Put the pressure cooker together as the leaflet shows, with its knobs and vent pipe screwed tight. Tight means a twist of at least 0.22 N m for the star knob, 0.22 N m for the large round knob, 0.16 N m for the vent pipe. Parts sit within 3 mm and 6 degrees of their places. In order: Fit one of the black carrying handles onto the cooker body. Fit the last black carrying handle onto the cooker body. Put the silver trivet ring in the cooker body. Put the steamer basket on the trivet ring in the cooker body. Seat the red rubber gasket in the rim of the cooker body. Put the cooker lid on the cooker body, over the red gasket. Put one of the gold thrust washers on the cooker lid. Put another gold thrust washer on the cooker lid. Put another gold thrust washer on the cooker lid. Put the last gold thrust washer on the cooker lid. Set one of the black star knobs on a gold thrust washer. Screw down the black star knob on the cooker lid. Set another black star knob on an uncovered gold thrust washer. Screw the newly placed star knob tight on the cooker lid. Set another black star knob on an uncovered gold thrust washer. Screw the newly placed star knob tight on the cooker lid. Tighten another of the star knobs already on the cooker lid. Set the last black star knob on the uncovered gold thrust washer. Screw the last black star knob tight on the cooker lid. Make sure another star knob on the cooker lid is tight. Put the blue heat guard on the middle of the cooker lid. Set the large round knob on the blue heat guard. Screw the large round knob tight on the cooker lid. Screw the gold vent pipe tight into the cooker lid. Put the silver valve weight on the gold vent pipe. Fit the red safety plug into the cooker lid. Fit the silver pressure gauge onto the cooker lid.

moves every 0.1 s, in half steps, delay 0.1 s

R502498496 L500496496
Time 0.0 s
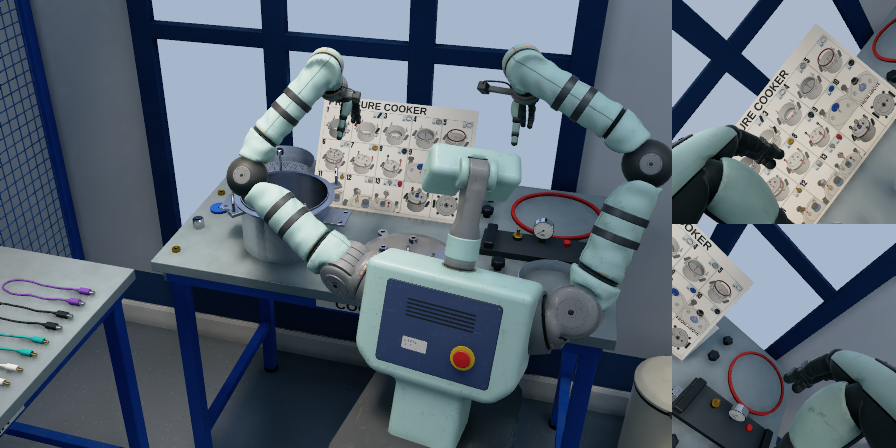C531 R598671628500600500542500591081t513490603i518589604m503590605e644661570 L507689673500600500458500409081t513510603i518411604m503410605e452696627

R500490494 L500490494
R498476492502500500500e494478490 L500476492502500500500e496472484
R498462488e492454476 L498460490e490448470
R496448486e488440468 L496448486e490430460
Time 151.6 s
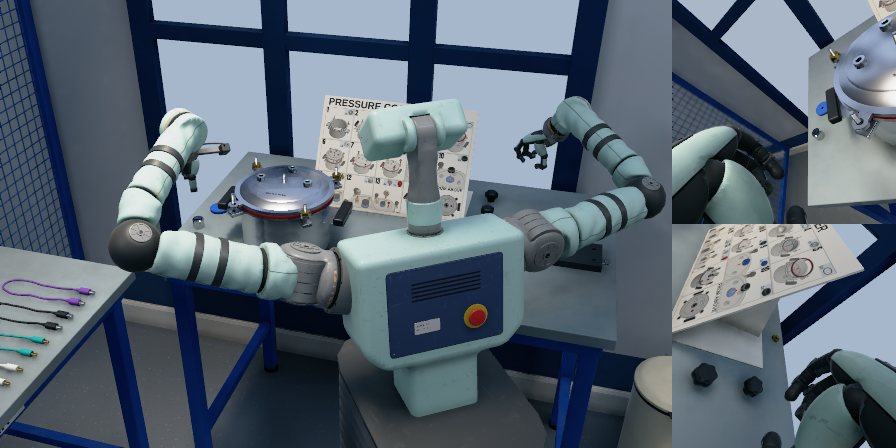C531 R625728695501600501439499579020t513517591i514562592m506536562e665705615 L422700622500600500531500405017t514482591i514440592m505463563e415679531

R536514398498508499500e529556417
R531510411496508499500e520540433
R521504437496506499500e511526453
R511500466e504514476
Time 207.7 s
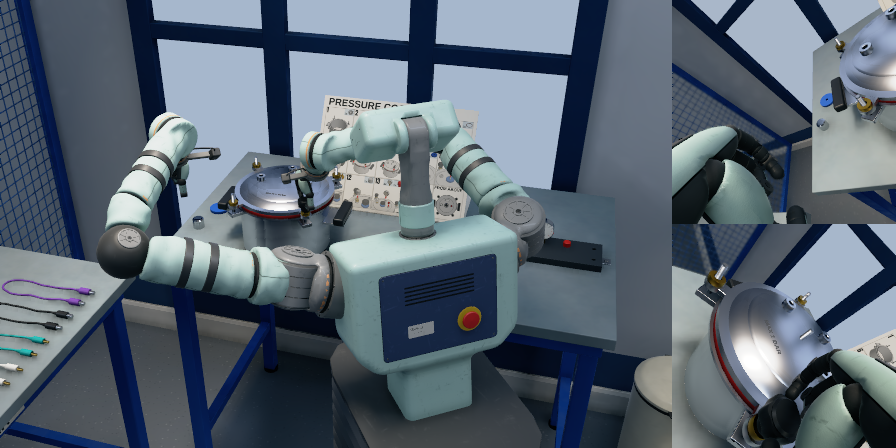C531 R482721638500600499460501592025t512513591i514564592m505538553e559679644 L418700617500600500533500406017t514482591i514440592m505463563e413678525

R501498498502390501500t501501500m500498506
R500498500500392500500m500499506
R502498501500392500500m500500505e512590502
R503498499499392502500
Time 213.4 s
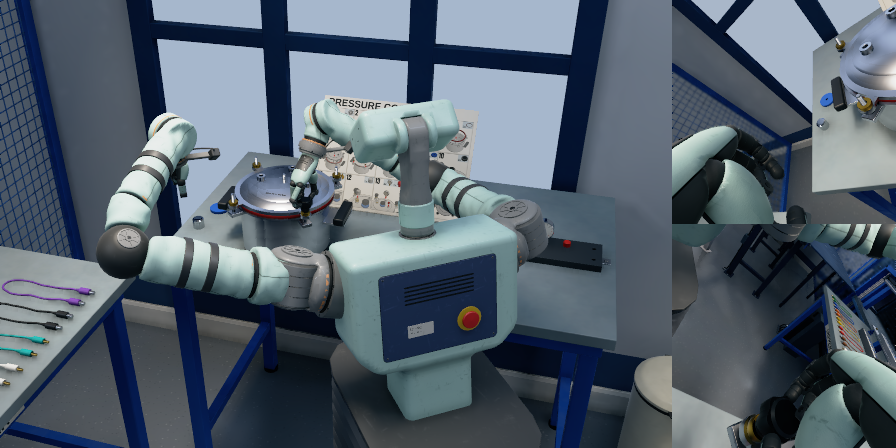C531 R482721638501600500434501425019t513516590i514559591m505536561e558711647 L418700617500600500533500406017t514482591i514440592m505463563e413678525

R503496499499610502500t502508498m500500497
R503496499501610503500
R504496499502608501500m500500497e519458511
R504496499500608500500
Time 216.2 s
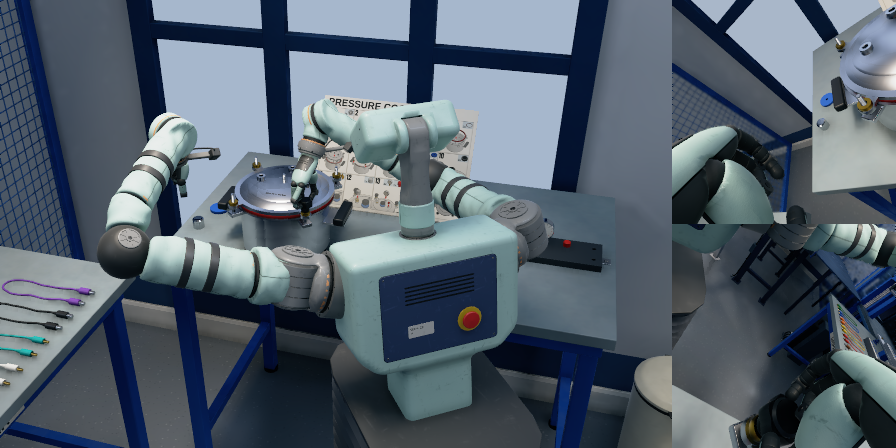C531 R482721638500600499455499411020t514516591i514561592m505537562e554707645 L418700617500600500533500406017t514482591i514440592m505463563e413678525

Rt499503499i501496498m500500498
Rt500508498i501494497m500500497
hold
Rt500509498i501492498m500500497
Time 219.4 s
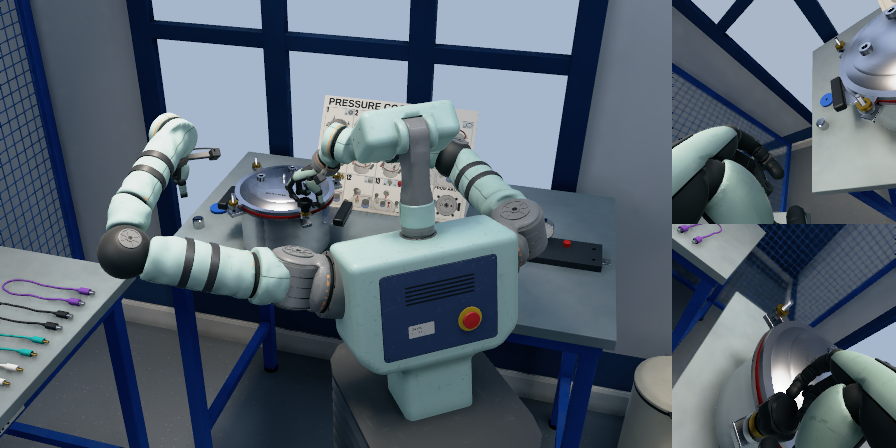C531 R483721638501600499420501560025t513513591i514565592m505537558e569700652 L418700617500600500533500406017t514482591i514440592m505463563e413678525

R503498499499392502500
R501498496499390502500m500500501
R501498496500392500500e453514482
R503498499500392500500t500503500i500497500
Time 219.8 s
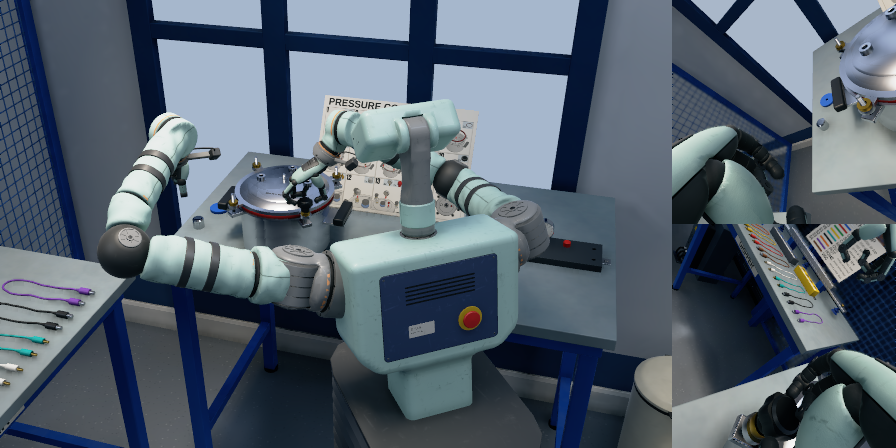C531 R483721638501600499404500471025t513513591i514565592m505537562e567712651 L418700617500600500533500406017t514482591i514440592m505463563e413678524

R503498499500392500500t500505500i500495500
R503496497502400501500i500495500
R503496497502438501500
R503496497502486501500t499499499i500498499
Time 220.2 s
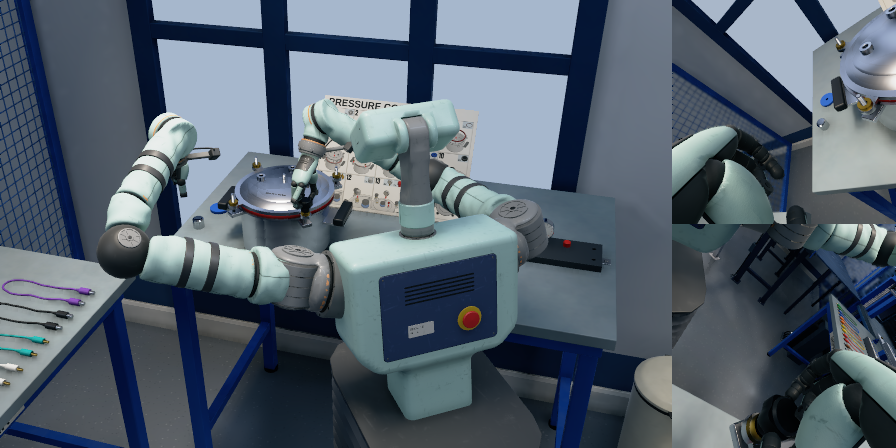C531 R482721638500600500455500411020t514517591i514562592m505536562e554707645 L417700617500600500533500406017t514482591i514440592m505463563e413678524

R504496499501542498500t500502499i501496498m500500498
R504496499501588498500t500506498i501493497m500500497e551542524
R504496501502606501500t501507498
R504496501501610503500t501508498i501492498m500500497
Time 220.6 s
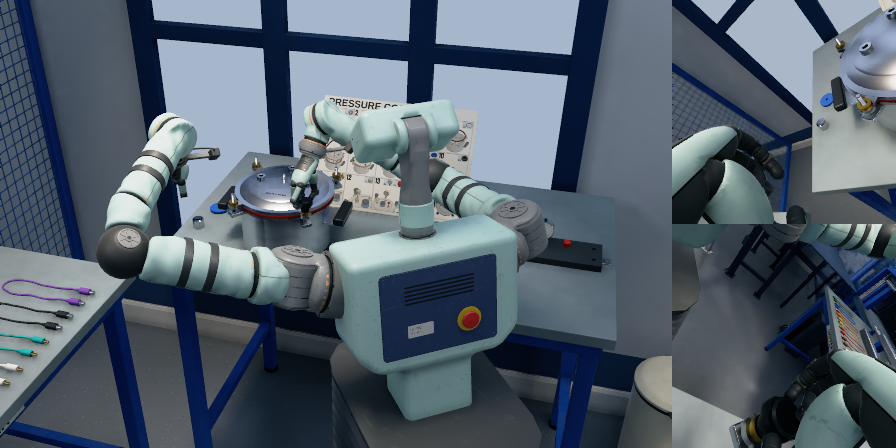C531 R482721638502600500435501424019t513517590i514560591m505537561e559710647 L418700617500600500533500406017t514482591i514440592m505463563e413678525

R504496501499610502500e551500518
R504496501499610502500m500500497
R504496501501610503500i501491497e520456509
R504496501501610503500m500500497
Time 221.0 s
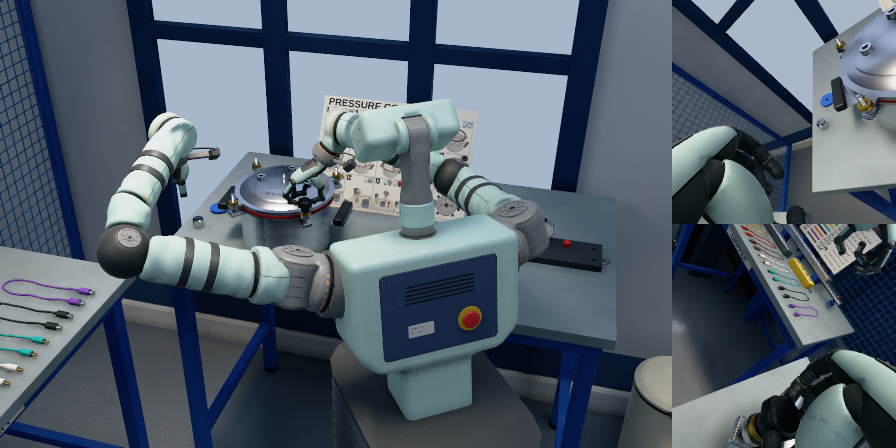C531 R482721638501600500400501497018t514518590i514560592m505537557e569709652 L418700617500600500533500406017t514482591i514440592m505463563e413677524

R504496499499610502500
R506496500499610502500
R506496500502608501500m500501498e451396466
R506496500502608501500t500505499i501493498
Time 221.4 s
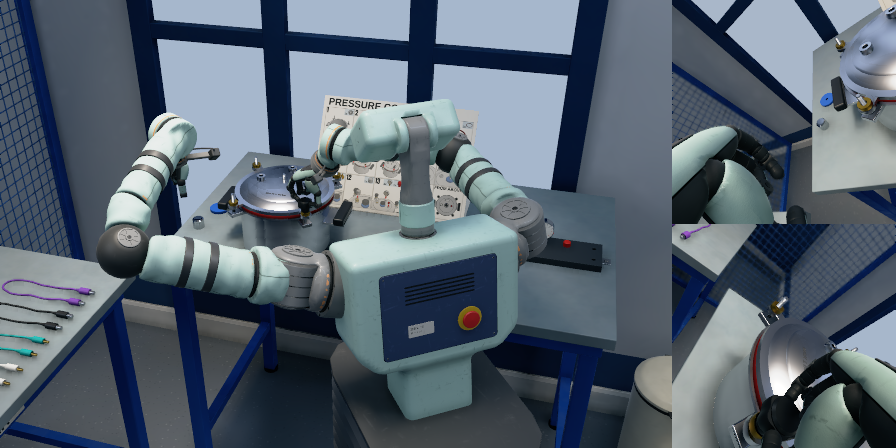C531 R482721638500600499431501572018t514518590i514560592m505537555e567691650 L417700617500600500533500406017t514482591i514440592m505463563e413677524

R506496500502608501500t499502500i500498500m500500501
R506496500502602501500t499500500i500501500
R506494500502564501500t499499500
R504494499502522501500t500498500i500502500
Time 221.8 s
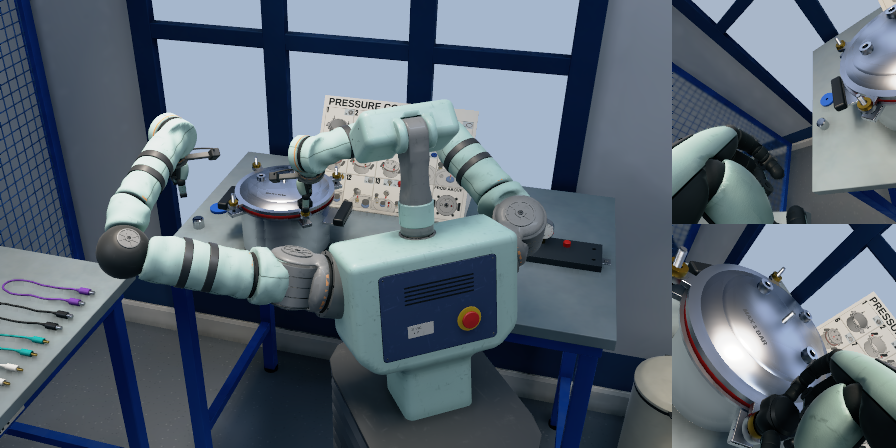C531 R483721638500600499504501600019t514517591i514561592m505537554e554669637 L417700617500600500533500406017t514482591i514440592m505463563e413678525

Rt500497500i500502500e494508500
R504496501i500503500
Rt499498499i499502500
hold
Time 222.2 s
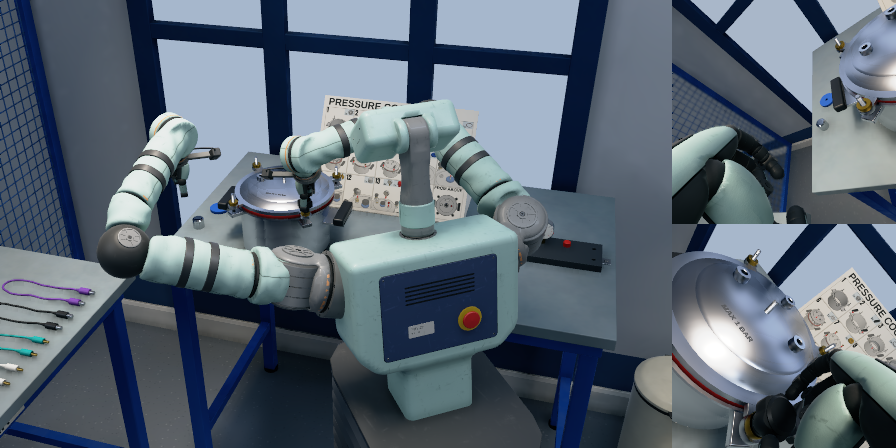C531 R483721639500600500514500599024t514514591i514564592m505537555e552668635 L418700617500600500533500406017t514482591i514440592m505463563e413678525

hold
R501498496t500501500m500499502
Rm500499504
Rm500500505
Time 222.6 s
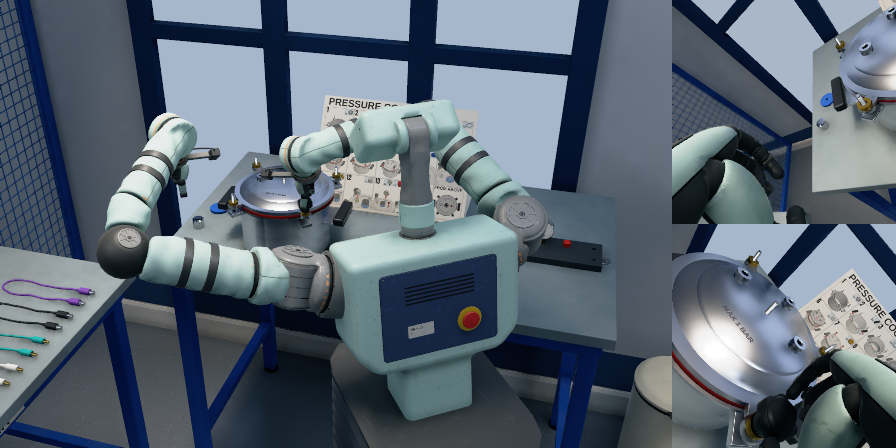C531 R483721638500600500514500599025t513513590i513565592m505537555e552668634 L418700617500600500533500406017t514482591i514440592m505463563e413678525

Rm500500505
hold
hold
R503498499498454499500m500501501
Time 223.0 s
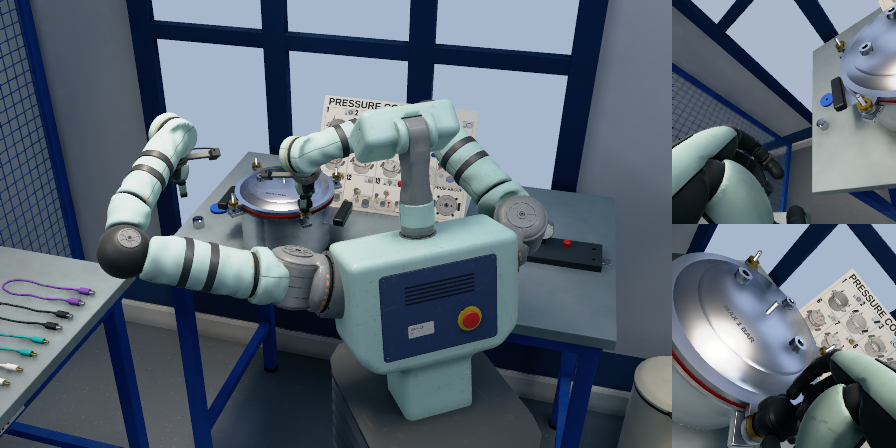C531 R483721638500600500514500599024t513514590i513565592m505536561e552668634 L418700617500600500533500406017t514482591i514440592m505463563e413678525

R501498498498408499500
R504498499499392502500e561610574
R504498501499392502500
R502498501499392502500
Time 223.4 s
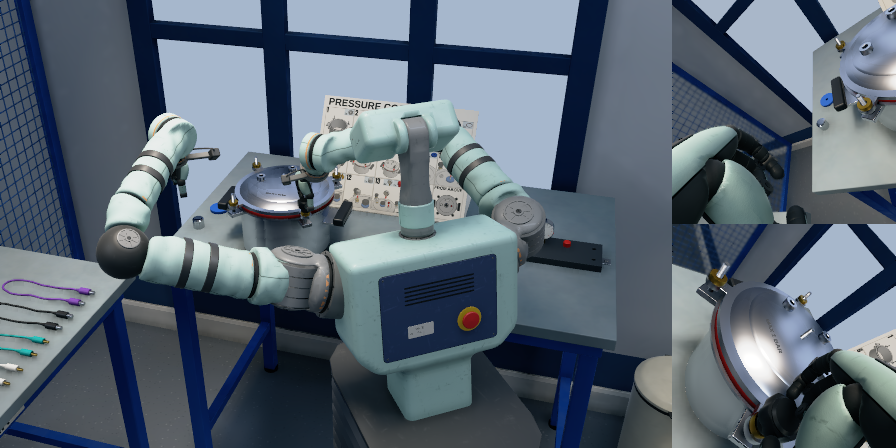C531 R482721638501600499460501592024t513514590i513565592m505537562e561681646 L418700617500600500533500406017t514482591i514440592m505463563e413678525

R501498498500390500500e538614526
R501498496502390501500
R501498498499390502500
R503498499497392501500e491560490
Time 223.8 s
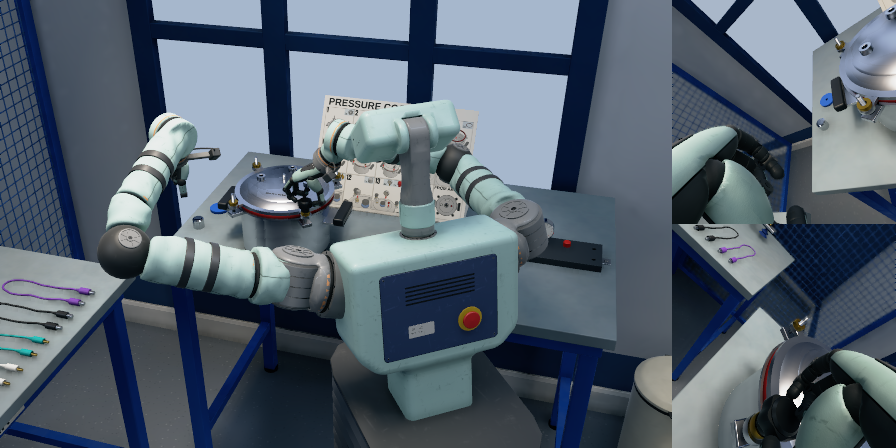C531 R482721638501600500405501532024t513514590i513565592m505537562e569704652 L418700617500600500533500406017t514482591i514440592m505463563e413678524

R503498497499392502500
R503498497499392502500
R503498499500392500500t500502501i500497500e442494478
R501496498500392500500t501504500i501495500
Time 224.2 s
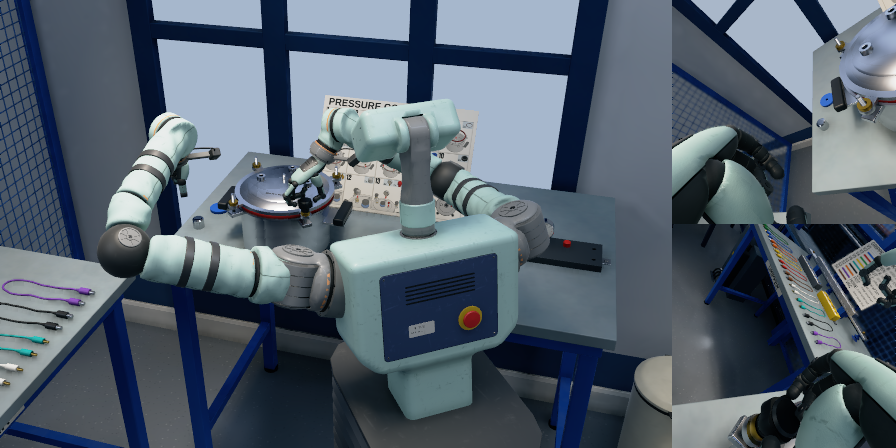C531 R482721638501600500412500452024t513514590i513565592m505537562e565712650 L418700617500600500533500406017t514482591i514440592m505463563e413677524

R501498496500398500500i501495500
R503496497502438501500t500499500i501495500
R503496497502486501500i500499500
R505496498503542499500t499503499i500497498m500500499
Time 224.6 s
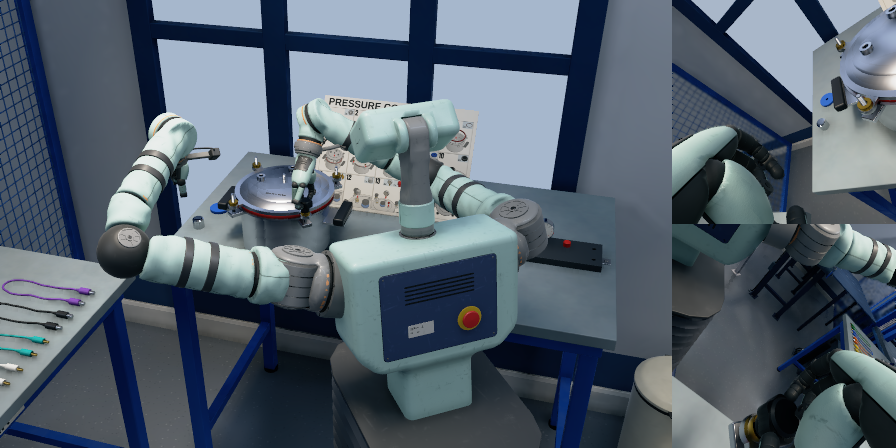C531 R482721638500600499462499407021t515515591i514560592m505537562e553706644 L417700617500600500533500406017t514482591i514440592m505463563e413678524

R504498499503588499500t500507498i501495497m500500497e553540525
R504498501500606500500t500508498i501493497
R504496501500610500500m500500497
R503496499502610501500t501507499i501491498m500500497e548498519
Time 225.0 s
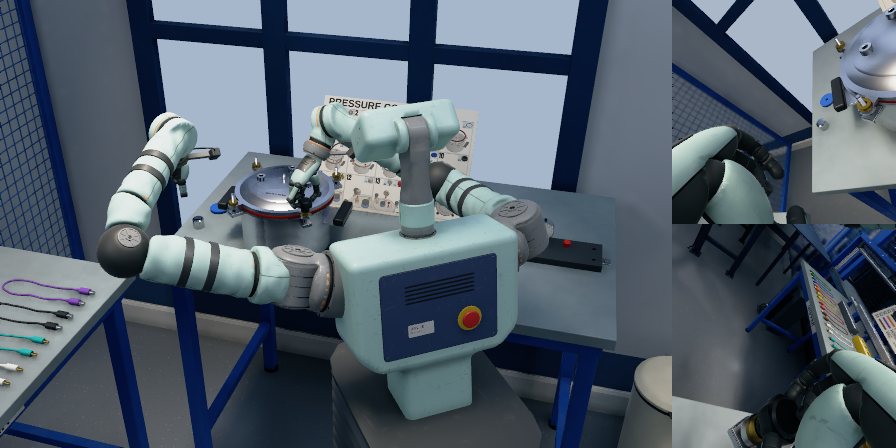C531 R482721638501600500421501439019t513517590i514560591m505537560e562712649 L418700617500600500533500406017t514482591i514440592m505463563e413677524

R503496499501608503500
R504496499499610502500t501507498m500500497
R504498499499610502500e501438503
R504498499500608500500
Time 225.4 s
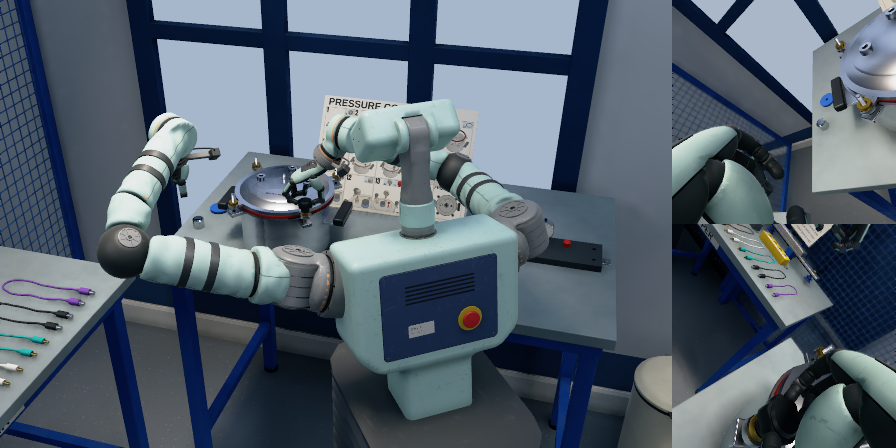C531 R482721638501600500400501508019t513517591i514560592m505537557e570706652 L418700617500600500533500406017t514482591i514440592m505463563e413677524

R505498498500610500500m500500498
R505498498502610501500
R505496498503608499500t501505499i501493498
R505496498503610499500t500501500i500497500m500500501
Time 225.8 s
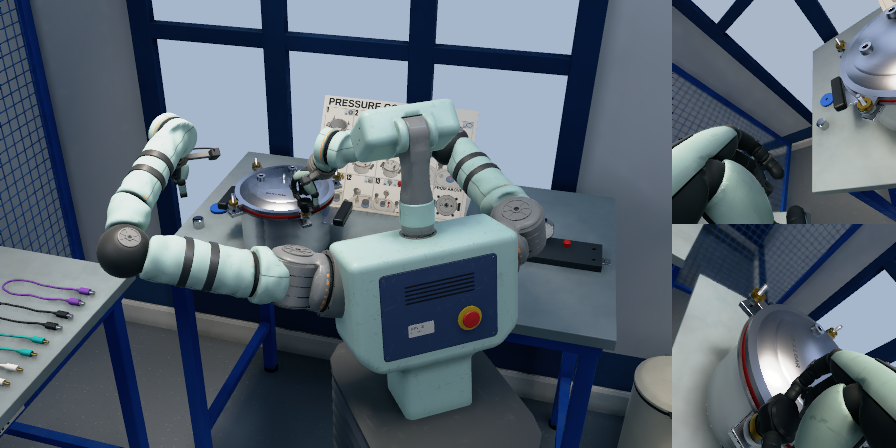C531 R482721638500600499447501585019t514517591i514560592m505537554e564685648 L418700617500600500533500406017t514482591i514440592m505463563e413677524

R505496498502604501500t500499500i500501500e431420425
R505494498504564501500t500498500
R506494500503516499500t500497500i500501500
R506496500500462500500t499497500i499502500
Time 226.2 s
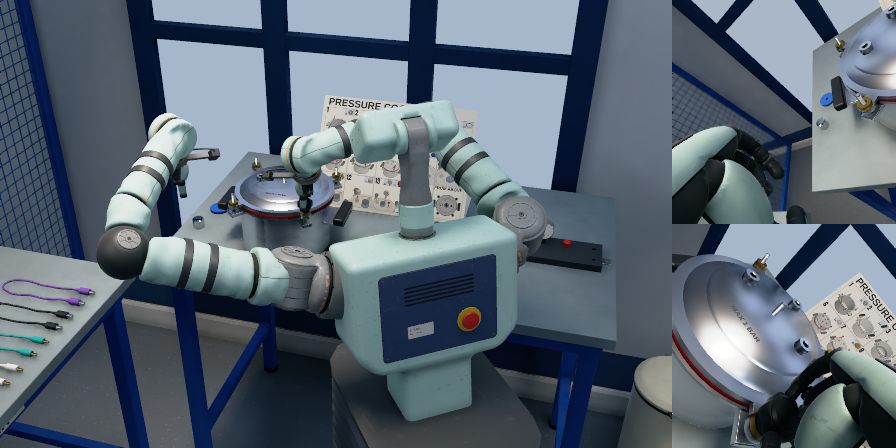C531 R482721638499600499512501599021t514516591i514562592m505537555e552668635 L417700617500600500533500406017t514482591i514440592m505463563e413678525

R504498499500422500500
R504498499502406501500i500502500e551598567
R502498501500404500500
R500498500499404502500
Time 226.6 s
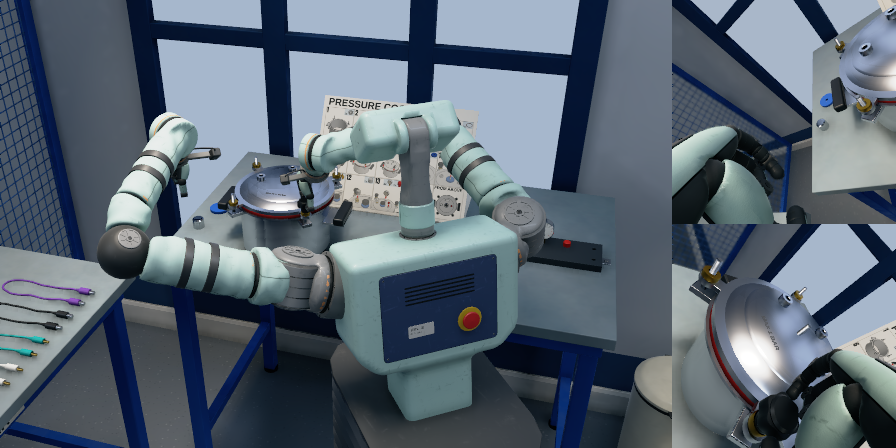C531 R483721638500600499465501594025t513514591i513564592m505537555e560680645 L418700617500600500533500406017t514482591i514440592m505463563e413678525

R499498497499402502500m500500503
R501498498500402500500m500500505
R503498499500402500500t501503500i500497500m500500507
R503498499499404502500t501505500i501494500e503572499
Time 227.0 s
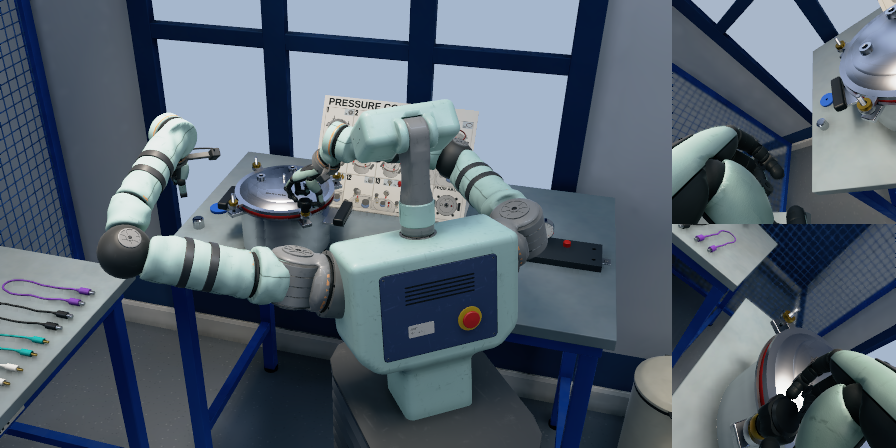C531 R482721638501600499411501545025t513514591i513565592m505537558e569701652 L418700617500600500533500406017t514482591i514440592m505463563e413678524

R503498499499410502500m500500502
R503498499499444502500i500499500
R503498499502488501500t499499499i500497498
R503498497502538501500t499502499i501494498m500500498
